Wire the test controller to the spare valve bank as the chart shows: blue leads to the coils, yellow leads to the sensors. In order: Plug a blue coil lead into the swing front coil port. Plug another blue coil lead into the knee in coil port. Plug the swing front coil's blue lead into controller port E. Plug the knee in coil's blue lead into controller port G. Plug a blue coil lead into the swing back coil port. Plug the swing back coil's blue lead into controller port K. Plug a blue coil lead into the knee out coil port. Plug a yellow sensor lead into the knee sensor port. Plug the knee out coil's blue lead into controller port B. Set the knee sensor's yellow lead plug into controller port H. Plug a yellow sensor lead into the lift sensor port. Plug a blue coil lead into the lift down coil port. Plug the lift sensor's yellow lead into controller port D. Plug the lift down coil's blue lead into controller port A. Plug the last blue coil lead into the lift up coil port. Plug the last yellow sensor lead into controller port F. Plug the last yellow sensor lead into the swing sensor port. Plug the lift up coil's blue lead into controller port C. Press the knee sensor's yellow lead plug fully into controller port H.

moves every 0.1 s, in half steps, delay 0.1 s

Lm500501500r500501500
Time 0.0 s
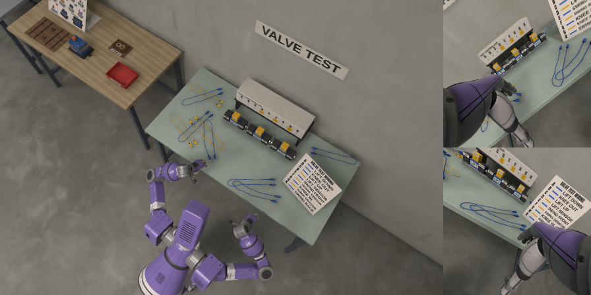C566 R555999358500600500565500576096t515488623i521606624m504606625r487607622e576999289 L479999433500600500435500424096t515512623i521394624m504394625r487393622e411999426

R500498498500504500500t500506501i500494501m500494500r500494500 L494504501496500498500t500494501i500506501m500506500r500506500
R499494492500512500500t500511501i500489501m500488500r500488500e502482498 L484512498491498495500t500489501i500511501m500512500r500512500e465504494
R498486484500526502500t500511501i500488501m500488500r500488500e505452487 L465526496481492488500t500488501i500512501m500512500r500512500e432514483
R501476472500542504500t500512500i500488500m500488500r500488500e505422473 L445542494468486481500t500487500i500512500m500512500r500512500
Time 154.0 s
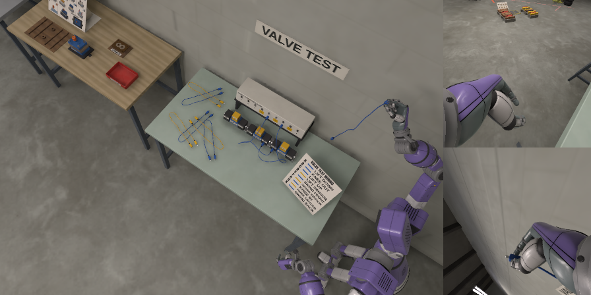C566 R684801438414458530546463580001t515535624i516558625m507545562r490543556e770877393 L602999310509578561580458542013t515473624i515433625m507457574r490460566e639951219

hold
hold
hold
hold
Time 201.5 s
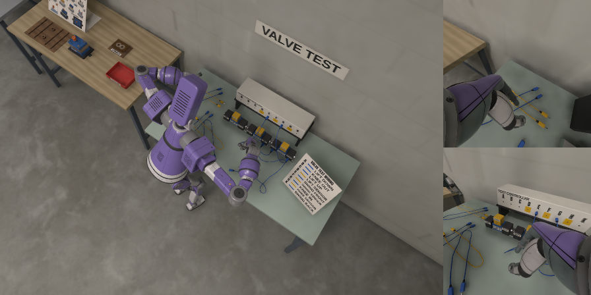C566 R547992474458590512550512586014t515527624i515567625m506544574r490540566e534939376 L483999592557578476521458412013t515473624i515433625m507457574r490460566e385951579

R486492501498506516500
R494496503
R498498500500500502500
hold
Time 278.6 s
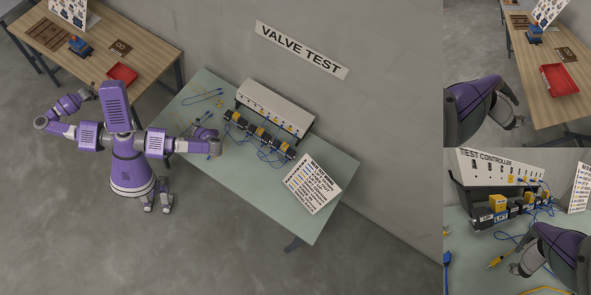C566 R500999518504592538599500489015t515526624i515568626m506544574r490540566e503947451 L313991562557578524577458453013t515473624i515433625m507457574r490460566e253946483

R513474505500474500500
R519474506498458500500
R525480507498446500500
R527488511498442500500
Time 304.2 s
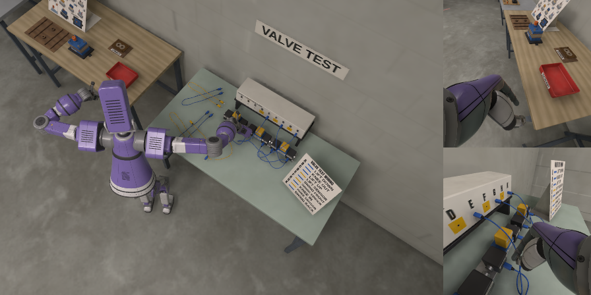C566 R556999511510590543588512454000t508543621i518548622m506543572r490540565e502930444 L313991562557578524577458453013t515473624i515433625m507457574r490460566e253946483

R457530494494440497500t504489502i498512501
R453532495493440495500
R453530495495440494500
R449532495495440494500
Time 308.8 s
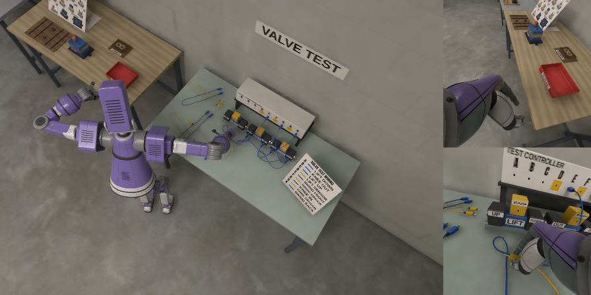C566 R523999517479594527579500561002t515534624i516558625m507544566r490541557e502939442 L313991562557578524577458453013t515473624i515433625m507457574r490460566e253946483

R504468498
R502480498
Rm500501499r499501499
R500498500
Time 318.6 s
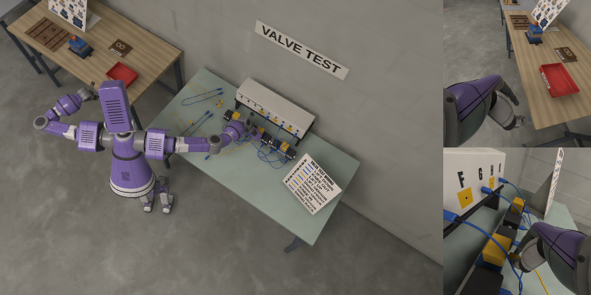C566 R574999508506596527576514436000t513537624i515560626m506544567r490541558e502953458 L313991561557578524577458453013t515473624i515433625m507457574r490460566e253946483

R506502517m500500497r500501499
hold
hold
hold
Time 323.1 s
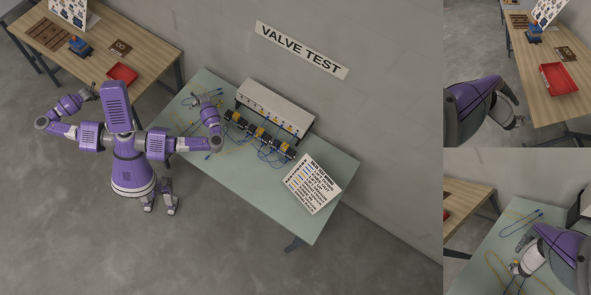C566 R465991544439578489539542581015t515526624i515568625m507543574r490540566e505946456 L315991561558578524577457453013t515473624i515433625m507457574r490460566e255946482

B494474501
B493469501
B492466500
B491464500
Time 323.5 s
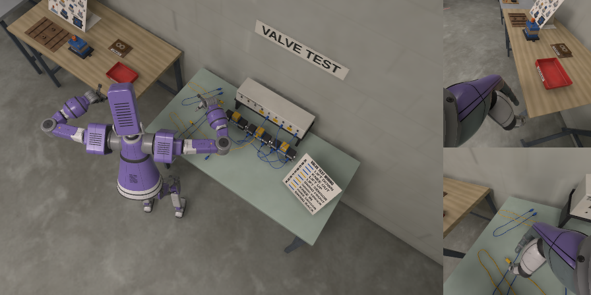C566 R476991541439578489539542582015t515526624i515568625m507543574r490540566e515946453 L326991557557578524577457453013t515473624i515433625m507457574r490460566e265946478

B491463500
B492463501
B492464501
B491464501
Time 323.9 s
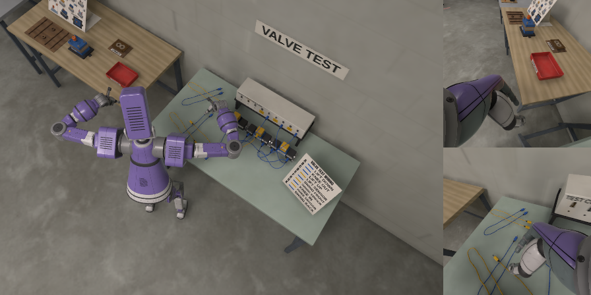C566 R491991535439578489539542582015t515526624i515568625m507543574r490540566e530946448 L341991551557578524578458453013t515473624i515433625m507457574r490460566e280946473

B492466500
B493469500
B493473500
B494478500
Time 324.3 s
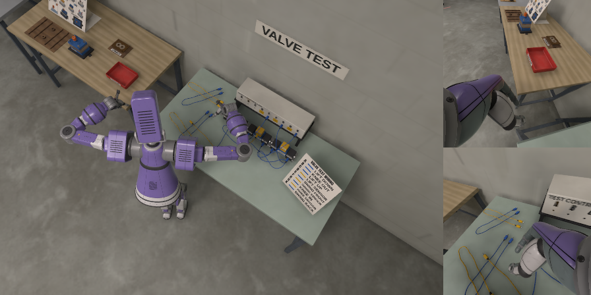C566 R505991531439578489539542582015t515526624i515568625m507543574r490540566e544946443 L355991546557578524578458453013t515473624i515433625m507457574r490460566e294946468

B496482500
B497487500
B499493500
hold
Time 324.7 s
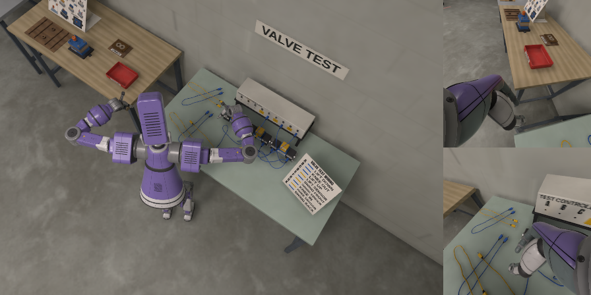C566 R512991528439578489539542582015t515526624i515568625m507543574r490540566e551946440 L362991544557578524578458453013t515473624i515433625m507457574r490460566e302946465

hold
hold
hold
hold
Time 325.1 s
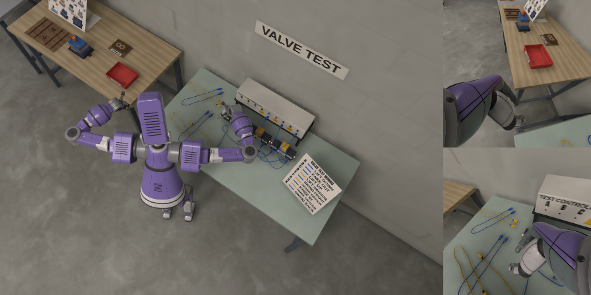C566 R511991529439578489539542582015t515526624i515568625m507543574r490540566e552946440 L361991544557578524578457453013t515473624i515433625m507457574r490460566e302946465

hold
hold
R497506494502494498500
R494512485504486498500
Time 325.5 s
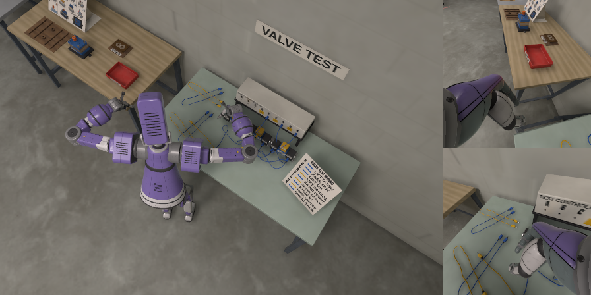C566 R511991528439578489539542582015t515526624i515568625m507543574r490540566e552946440 L361991544557578524578458453013t515473624i515433625m507457574r490460566e302946465

R489528469508472495500
R483540458512460495500
R478550446515452494500
R478556440517448494500
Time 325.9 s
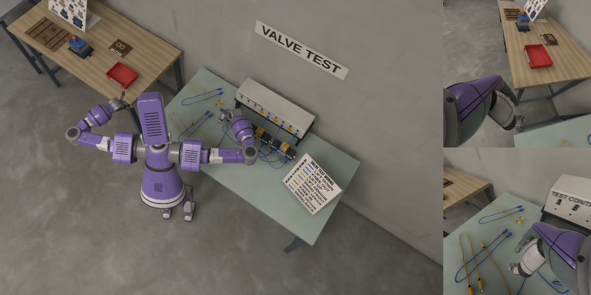C566 R509997521445581481520536591015t515526624i515568625m507543574r490540566e552942437 L362991544557578524578458453013t515473624i515433625m507457574r490460566e302946465

R477558438518448496500
R480558440518448498500
R478558442518446500500
R478556444518446500500
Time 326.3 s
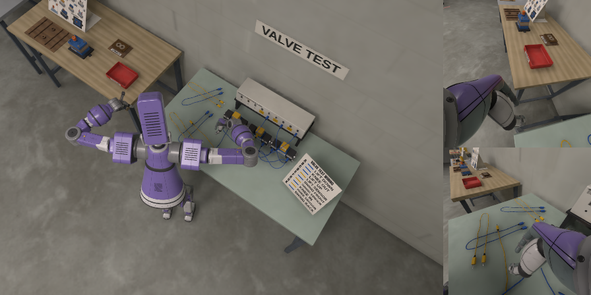C566 R505999508456586473485523596015t515526624i515568625m507543574r490540566e552936432 L362991544557578524578458453013t515473624i515433625m507457574r490460566e302946465

R476558440518446502500
R475560434519448504500
R475562436517450506500
R478562440515452506500
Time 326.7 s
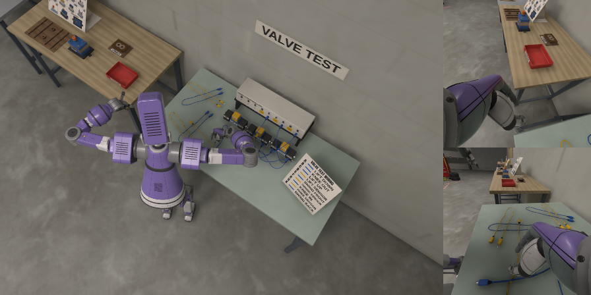C566 R500999495465589470450510586015t515526624i515568625m507543574r490540566e552937432 L361991544557578524578458453013t515473624i515433625m507457574r490460566e302946465

R481556452513460507500
R484548459509470505500
R489536473504482504500
R493524487502490502500
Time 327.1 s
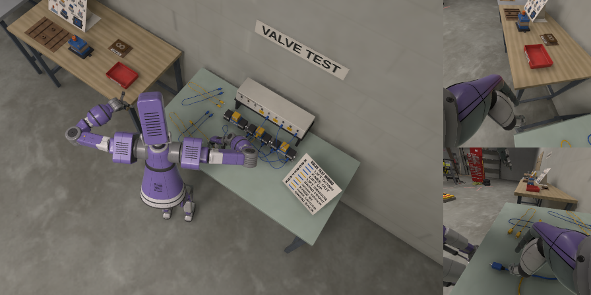C566 R496999485470590468429501571015t515526624i515568625m507543574r490540566e552943433 L362991544557578524578458453013t515473624i515433625m507457574r490460566e302946465

R497514494
hold
R500500500
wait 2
R495506494
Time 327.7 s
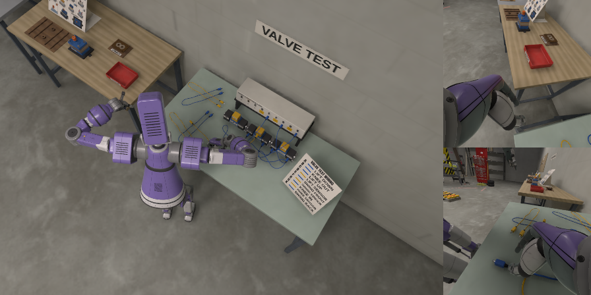C566 R496999484470590468427500569015t515526624i515568625m507543574r490540566e552946434 L362991544557578524578458453013t515473624i515433625m507457574r490460566e302946465

R487512487500502500500
R478524478500504500500
R473534473
R479542476500502500500
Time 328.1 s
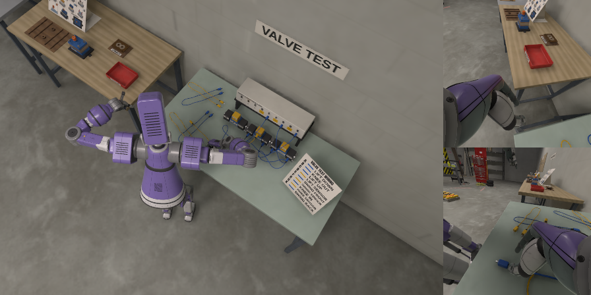C566 R493999481470590468428500570015t515526624i515568625m507543574r490540566e552947434 L362991544557578524578458453013t515473624i515433625m507457574r490460566e302946465

R486542483
R495532492
R500518498
R502508500
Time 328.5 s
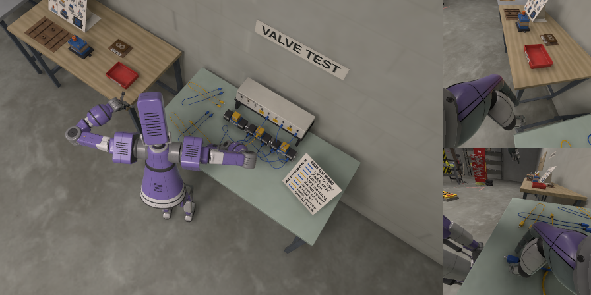C566 R490999478469590468429500570015t515526624i515568625m507543574r490540566e551952434 L362991544557578524578458453013t515473624i515433625m507457574r490460566e302946465

hold
hold
Rt500502500i500498500
Rt500506499i500494499
Rt500502500i500498500
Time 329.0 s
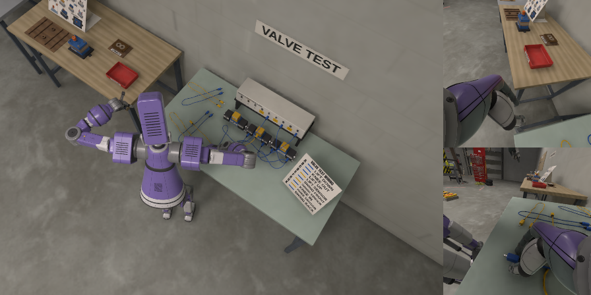C566 R490999478469590468429500570013t515527624i515567625m507543574r490540566e551953434 L362991544557578524578458453013t515473624i515433625m507457574r490460566e302946465

Rt501507499i501494499m500500499r500500499
Rt500500501i500499500m499500500r500501500
Rt500503500i500497500
Rt500502501i500498501m500500501r500500501
Rt500505500i500497501
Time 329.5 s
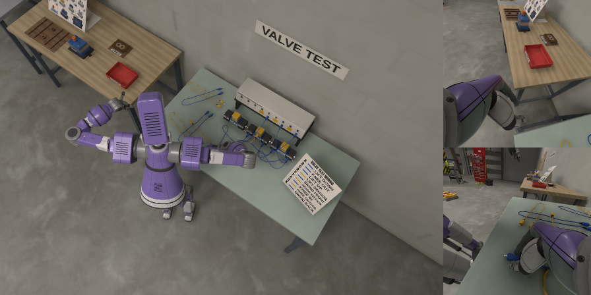C566 R490999478469590468429500570007t515531624i516562625m506543574r490541566e551953434 L362991544557578524578458453013t515473624i515433625m507457574r490460566e302946465

Ri500496500
Rt500501500i501494500
Rt500508497i501491497m500500499r500500499
Rt502517494i503483493m500500497r500500497
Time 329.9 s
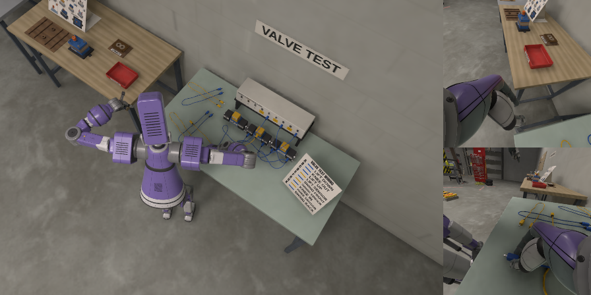C566 R490999478469590468429500570003t515534625i516560626m506543574r490540566e551953434 L362991544557578524578458453013t515473624i515433625m507457574r490460566e302946465

Rt503525490i504478490
R500498500m500500497r500500497
R498496500m500500497r500500497
R498488500m500500497
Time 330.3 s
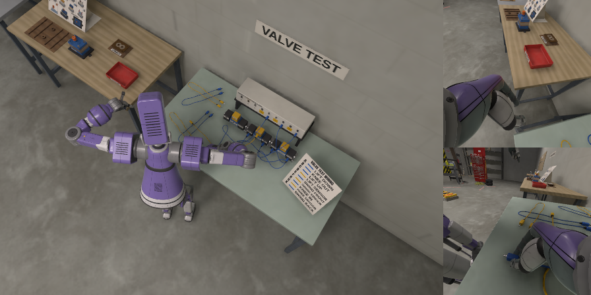C566 R490999478469590468429500570001t515535624i516558625m507544571r490540563e551952434 L362991544557578524578458453013t515473624i515433625m507457574r490460566e302946465

R500480498t502523491m500500497r500500497
R502470500500502500500
R502462504m500500497r500501497
R503456506
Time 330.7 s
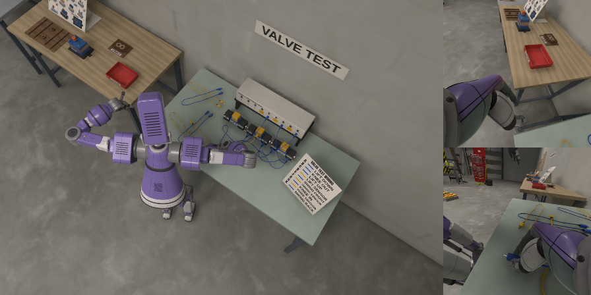C566 R490999477469590469429500571001t515535624i516558625m507544568r490540560e552949434 L362991544557578524578458453013t515473624i515433625m507457574r490460566e302946465

R505454506t503523491m500500497r500501498
R505462506
R502474504m500501497r500501498
R502488504
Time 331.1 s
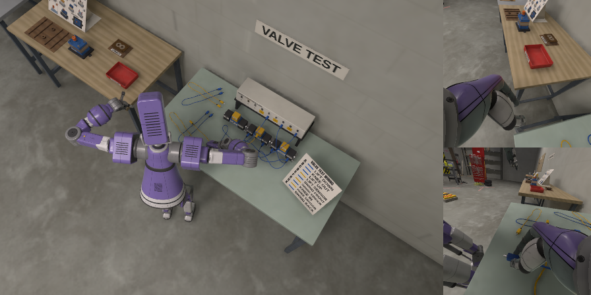C566 R491999479469590469429500571001t515535624i516558625m507544565r490541557e552942432 L361991544557578524578458453013t515473624i515433625m507457574r490460566e302946465

R500496502
hold
hold
hold
R503486506500502500500
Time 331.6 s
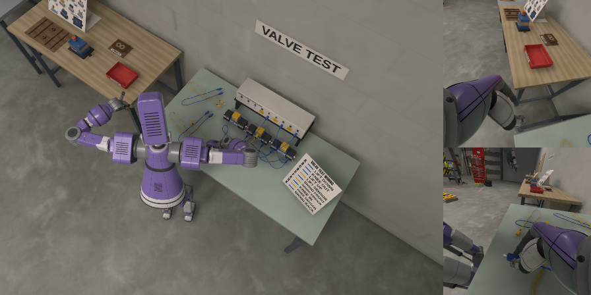C566 R491999479469590469429500571001t515535624i516558625m507545563r490542556e552941432 L362991544557578524578458453013t515473624i515433625m507457574r490460566e302946465

R505470514498506498500
R514450533495516494500
R522438552493526491500
R527426568491536491500
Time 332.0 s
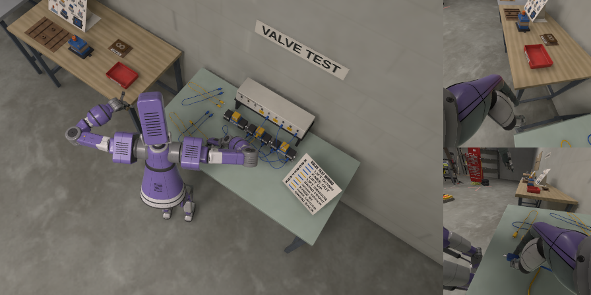C566 R492999482469590469433503574001t515535624i516558625m507545563r490542556e552937431 L362991544557578524578458453013t515473624i515433625m507457574r490460566e302946465

R532426571489544491500
R534432571487548493500e497478492
R534440571487552495500
R536446571489556495500
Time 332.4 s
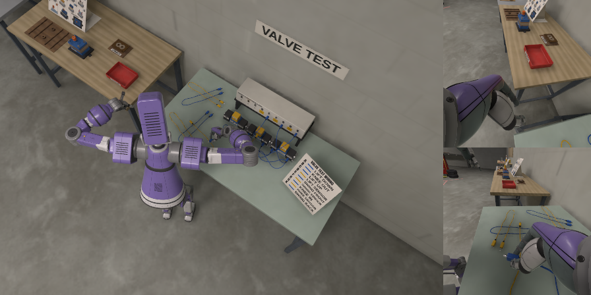C566 R499999497466590472458513590001t515535624i516558625m507545563r490542556e551930430 L361991544557578524578458453013t515473624i515433625m507457574r490460566e302946465

R538450572490558497500
R537460566490558499500
R539468562490562499500
R540472554492562501500
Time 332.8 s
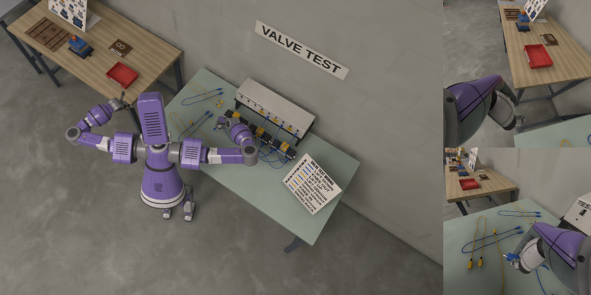C566 R506999512458589480498521598001t515535624i516558625m507545563r490542556e551930431 L361991544557578524578458453013t515473624i515433625m507457574r490460566e302946465

R544474552494564501500
R543476548496564500500
R543480546498566502500
R540484540498566502500
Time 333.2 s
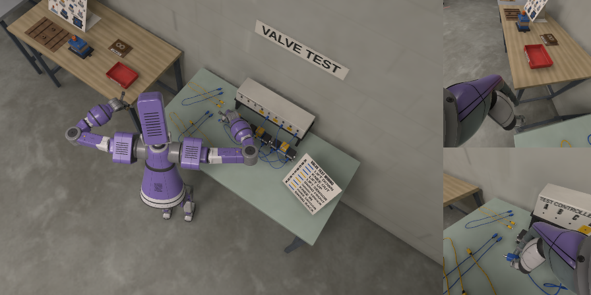C566 R515996524452588496541526587001t515535624i516558625m507545563r490542556e552934433 L362991544557578524578458453013t515473624i515433625m507457574r490460566e302946465

R540488534500566500500t505523491r500501500
R538494532500566500500
R536498532500566500500
R535502530502568498500
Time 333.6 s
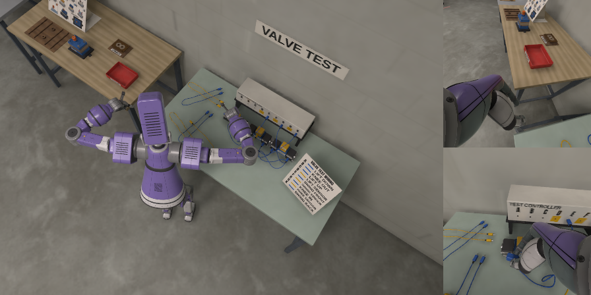C566 R524993533455587519577527558001t516535624i516558625m507545563r490543556e552944437 L362991544557578524578458453013t515473624i515433625m507457574r490460566e302946465

R539504528502568496500
R539508526502568496500
R537514522502568496500
R534520521499568494500t502523491
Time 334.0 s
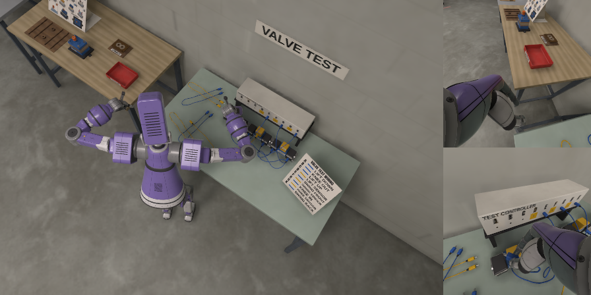C566 R533994539470587539595525516001t517535624i516558625m507545563r490543556e549960447 L362991544557578524578458453013t515473624i515433625m507457574r490460566e302946465

R532524519499566492500
R532528519497566490500e463538570
R534530519497564490500e461530568
R539532522497562490500e459526569
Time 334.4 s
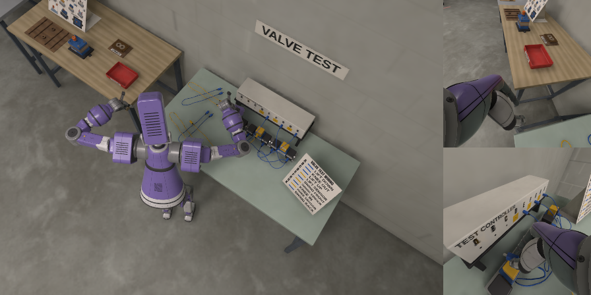C566 R541998544496588547593521469001t517535624i516558625m507545563r490543556e542970460 L362991544557578524578458453013t515473624i515433625m507457574r490460566e302946465

R537534522495554490500e466510562
R533530523495536492500e475500549
R524518520498520496500e483498532
R518510518e488498519
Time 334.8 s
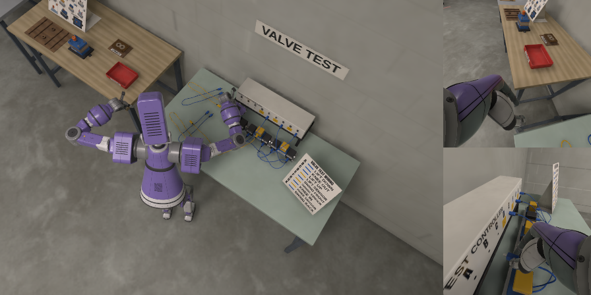C566 R550999548519589542575515436001t517535624i516558625m507545563r490543556e535973473 L362991544557578524578458453013t515473624i515433625m507457574r490460566e302946465

R514504517
R510500515
R507502513
R505500510
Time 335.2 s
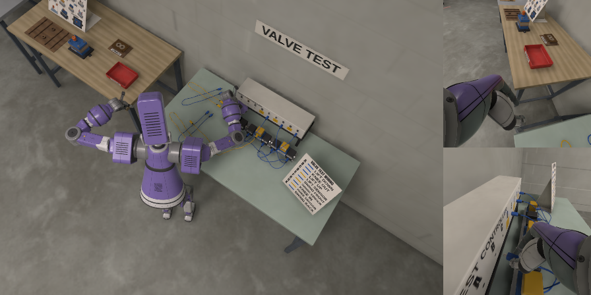C566 R553999552520589541573514433001t517535624i516558625m507545563r490543556e533973476 L362991544557578524578458453013t515473624i515433625m507457574r490460566e302946465

R503500506
hold
hold
Rt501523491
